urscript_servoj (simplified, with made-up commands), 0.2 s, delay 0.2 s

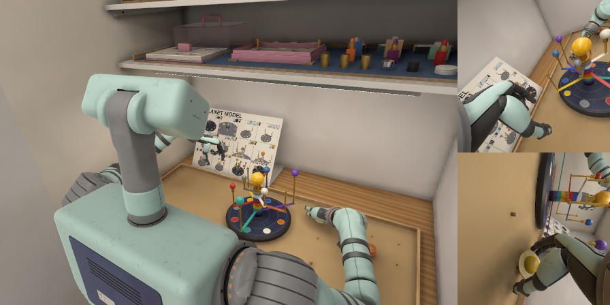R joints 33 29 -18 80 86 -54 -84, 609 -158 26, 75 10 -66, -3 99 11, 65, tips 13 0 105, 20 78 106, 5 78 106. L joints 47 51 -14 98 102 -101 40, 531 236 196, -9 -15 -98, -87 50 0, 32, tips 13 -9 105, 13 -69 105, 5 -36 63. Torso joints 300. Base. Camera -220 -345 737, 72 50 -48, 54 -84 -6
right: servoj([0.5819, 0.5007, -0.3185, 1.3920, 1.5094, -0.9385, -1.4722])
right: rq_move(49)
right: set_thumb([0.013, 0.000, 0.105])
right: set_index([0.020, 0.078, 0.106])
right: set_middle([0.005, 0.078, 0.106])
left: servoj([0.8120, 0.8817, -0.2440, 1.7156, 1.7848, -1.7661, 0.6910])
left: rq_move(155)
left: set_thumb([0.013, -0.009, 0.105])
left: set_index([0.013, -0.069, 0.105])
left: set_middle([0.005, -0.036, 0.063])
set_torso([0.300])
set_base([0.000, 0.000, 0.0000])

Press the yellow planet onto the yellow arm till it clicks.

right: servoj([0.5825, 0.5020, -0.3176, 1.3910, 1.5121, -0.9397, -1.4738])
right: rq_move(87)
right: set_thumb([0.013, 0.007, 0.105])
right: set_index([0.020, 0.073, 0.106])
right: set_middle([0.005, 0.070, 0.106])
left: set_index([0.013, -0.070, 0.105])
